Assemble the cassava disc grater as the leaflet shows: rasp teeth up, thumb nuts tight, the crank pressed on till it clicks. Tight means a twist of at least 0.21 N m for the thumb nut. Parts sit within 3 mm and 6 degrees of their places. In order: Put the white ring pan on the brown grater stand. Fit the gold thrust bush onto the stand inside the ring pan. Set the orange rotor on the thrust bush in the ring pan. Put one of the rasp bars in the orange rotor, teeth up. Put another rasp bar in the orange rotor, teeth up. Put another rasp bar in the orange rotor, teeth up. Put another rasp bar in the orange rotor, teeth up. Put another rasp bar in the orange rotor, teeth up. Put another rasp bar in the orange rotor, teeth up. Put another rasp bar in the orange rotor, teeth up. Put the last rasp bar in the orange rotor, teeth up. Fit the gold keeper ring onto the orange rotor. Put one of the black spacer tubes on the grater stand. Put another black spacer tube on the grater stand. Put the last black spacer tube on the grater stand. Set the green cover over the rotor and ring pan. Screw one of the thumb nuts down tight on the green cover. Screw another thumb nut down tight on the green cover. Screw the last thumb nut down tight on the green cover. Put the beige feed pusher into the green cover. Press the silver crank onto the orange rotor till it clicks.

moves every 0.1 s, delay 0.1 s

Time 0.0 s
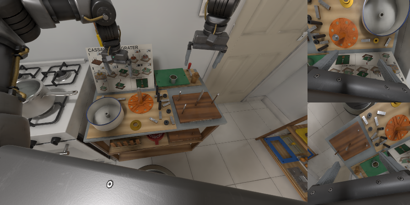C554 R552573350500600500401500516110e586501298 L455597364500600500401500516110e410520326 E509553

hold
R500498500 L500498500
R500494500e500495500 L500494500e500495500
R500489500e501489500 L500489500e500489500
R500484499e501483500 L500484499e500484500
R500480499e500480500 L500480499e500480500
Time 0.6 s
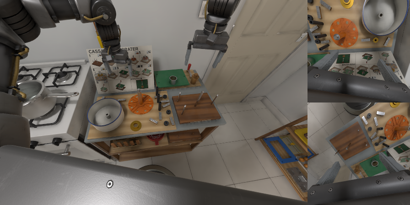C554 R552573350500600500401500516110e586501298 L455597364500600500401500516110e410520326 E509553

R500475500e499477499 L500475500e500477499
R500474500e498477499 L500474500e500476499
R500477500e499479499 L500477500e500478500
R500480499e500480500 L500480500e500480500
R500480500e500480500 L500480500e500480500
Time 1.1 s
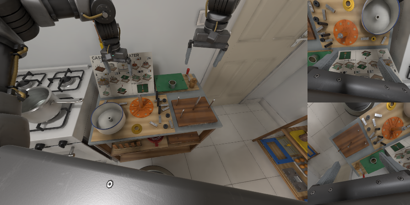C554 R552571350500600500401500516110e585500298 L455595365500600500401500516110e410519326 E509553

R500479500e500479500 L500479500e500479500
R500478500e500479500 L500478499e500479500
R500479499e501479500 L500479499e500479500
R500480499e500480500 L500480499e500480500
R500481500e500481500 L500481500e500481500
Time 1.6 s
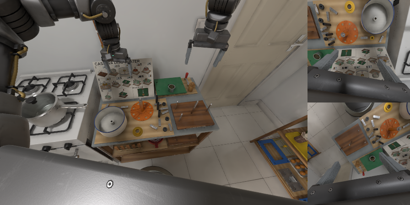C554 R552571350500600500401500516110e585500298 L455595364500600500401500516110e410519326 E509553

R500482500e500481500 L500482500e500481500
R500481500e500481500 L500481500e500481500
R500480500e500480500 L500480500e500481500
R500480500e500480500 L500479500e500480500
R500481499e501481500 L500481500e500481500
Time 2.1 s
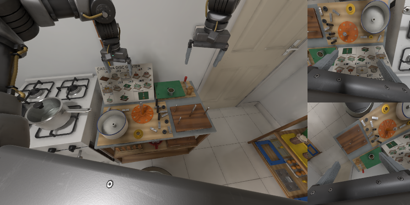C554 R552571350500600500401500516110e585500298 L455595364500600500401500516110e410519325 E509553

R500481500e501481500 L500481500e500481500
R500479500e500479500 L500480500e500479500
R500479500e500479500 L500479500e500479500
R500481500e501480501 L500481499e500480500
R500486500e503483502 L500486499e500483501
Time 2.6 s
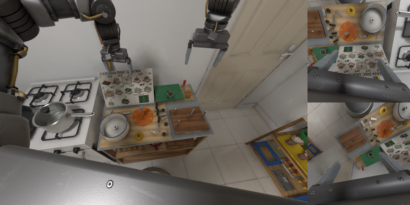C554 R552572350500600500401500516110e585501298 L455596364500600500401500516110e410519326 E509553

R501492499e502489501 L500492500
R501497500
L500499500
hold
hold
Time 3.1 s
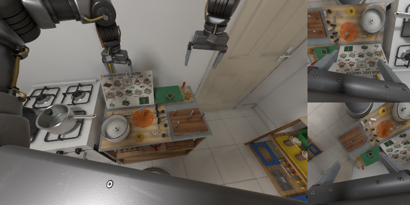C554 R552573350500600500401500516110e586501298 L455597364500600500401500516110e410520326 E509553

hold
B500500499
B500500491
B500500478
L502499501 B500500463
R504500499 L504499500 B500500450
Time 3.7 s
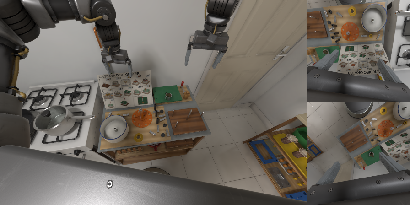C554 R552573350500600500401500516110e588501297 L456597364500600500401500516110e413520327 E509553

L505499499 B500500440
L504499499 B500500433
R502499499 B500500430
B500500429
B500500430
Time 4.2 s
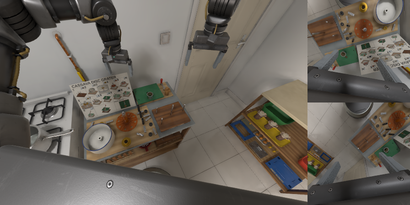C554 R552573350500600500401500516110e588501296 L456597364500600500401500516110e413520328 E509553

B500500435
B500500443
R500500499 B500500455
B500500468
R496499500 L497500500 B500500482
